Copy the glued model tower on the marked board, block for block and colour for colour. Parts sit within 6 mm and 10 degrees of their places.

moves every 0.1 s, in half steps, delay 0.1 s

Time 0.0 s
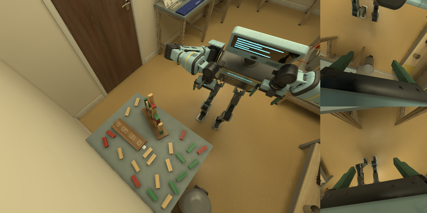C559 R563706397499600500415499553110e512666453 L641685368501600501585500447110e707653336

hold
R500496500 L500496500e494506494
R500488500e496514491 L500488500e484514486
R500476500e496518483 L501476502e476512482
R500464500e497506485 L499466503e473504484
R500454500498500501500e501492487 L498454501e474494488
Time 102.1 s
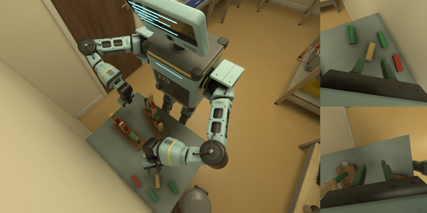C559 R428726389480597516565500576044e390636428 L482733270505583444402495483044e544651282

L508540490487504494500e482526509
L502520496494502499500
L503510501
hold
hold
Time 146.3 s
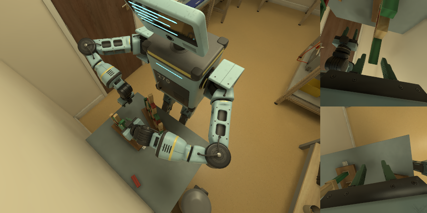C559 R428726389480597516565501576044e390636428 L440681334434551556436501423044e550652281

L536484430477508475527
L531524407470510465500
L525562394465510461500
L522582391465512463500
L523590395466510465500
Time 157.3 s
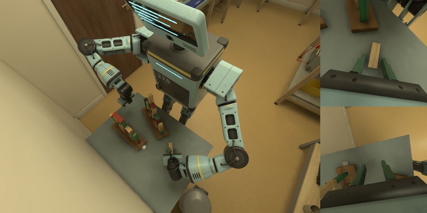C559 R428726389480597516565501576044e390636428 L506748311496573568600500507044e578677286

L500500500500500500471
hold
hold
hold
hold
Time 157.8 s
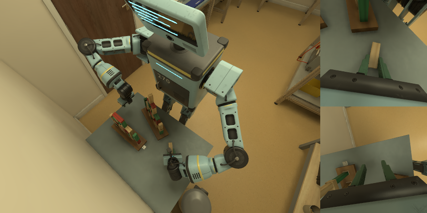C559 R428726389480597516565501576044e390636428 L506748311496573568600500507024e578677286

hold
L500470500
L498440501501496497500
L493418504506486487500
L485406510515472471500
L472392516522456457500e489462486
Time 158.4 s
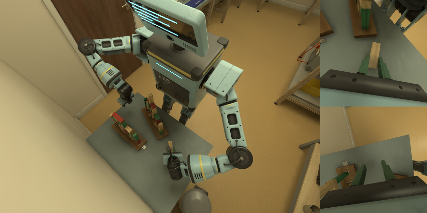C559 R428726389480597516565501576044e390636428 L506737311495572569599495511024e580673285

L457384523529446448500e481462486
L446382527532440442500e475466487
L440386529532438439500e474470488
L433392529532436439500e475468490
L428400529532436439500
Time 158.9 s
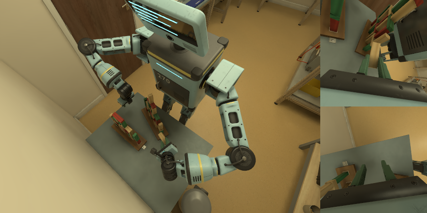C559 R428726389480597516565500576044e390636428 L494706317490556582569444547024e575663281

L425406531533434436500
L424412530533434436500
L423418528534434438500
L422424526532434439500e475450495
L422432526531434437500e471438495
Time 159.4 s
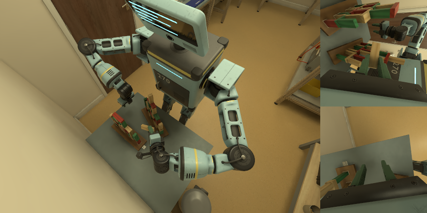C559 R428726389480597516565500576044e390636428 L474681325468543585493410543024e569654279

L424438525531434437500e466430498
L425446524533434436500e462422503
L428450520533434436500e453408511
L430456521531436437500
L435462520531436437500
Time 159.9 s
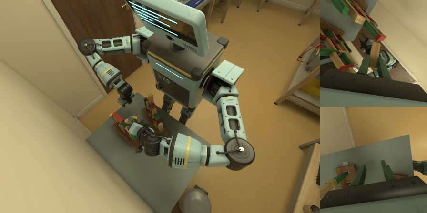C559 R428726389480597516565501576044e390636428 L454665332447546571429430492024e559633280

L438472518531434437500
L444482517529436438500
L455494515525444446500
L464504514521456458500
L473514513515470471500
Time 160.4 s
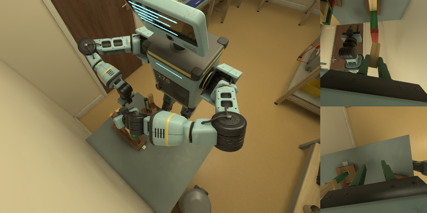C559 R428726389480597516565501576044e390636428 L438659337441562552426485435024e543604293

L481520512509480480500
L490514506505490490500
hold
hold
hold
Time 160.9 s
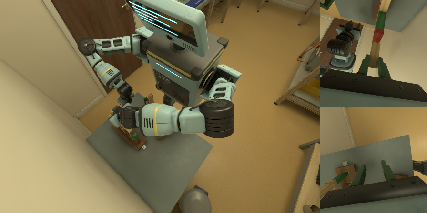C559 R428726389480597516565501576044e390636428 L434662339444567548436502423024e535599299

L496508505
L493518507
L494518506
L498512501
L500508500
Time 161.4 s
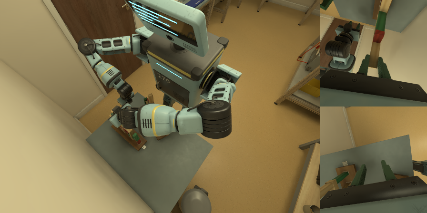C559 R428726389480597516565501576044e390636428 L433665340444567548436502423024e534601299

L500506500501500502520
hold
hold
hold
hold
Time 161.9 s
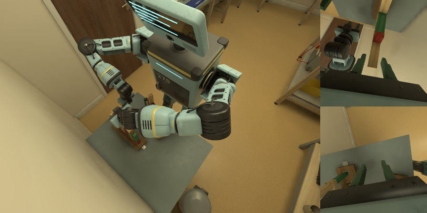C559 R428726389480597516565501576044e390636428 L433666340443566549436502423044e534602298

hold
L509468492
L520434487
L529418498
L535424518
L542432544
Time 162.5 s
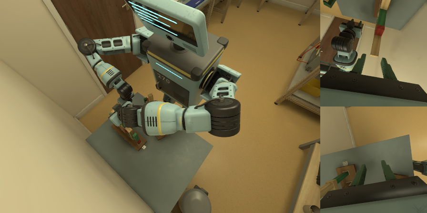C559 R428726389480597516565501576044e390636428 L437653340443566549436502423044e542593301

L549442566
L549460569
L541474557
L530484540
L521490525
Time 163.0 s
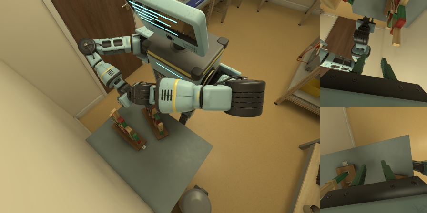C559 R428726390480597516565501576044e390636428 L449642354443567548436502423044e551583307

L511496514
hold
L500500500
hold
hold
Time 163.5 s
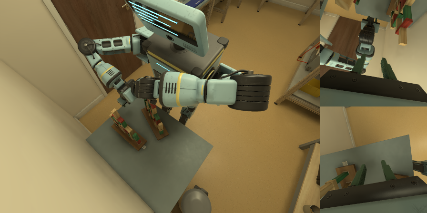C559 R428726389480597516565501576044e390636428 L452640357443567548436502423044e553581309

hold
hold
hold
hold
hold
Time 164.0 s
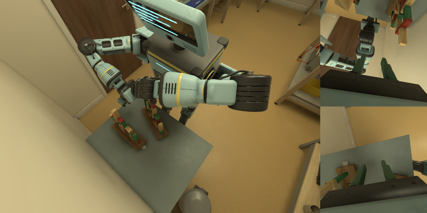C559 R428726389480597516565501576044e390636428 L451640357443567549436502423044e553581309

done
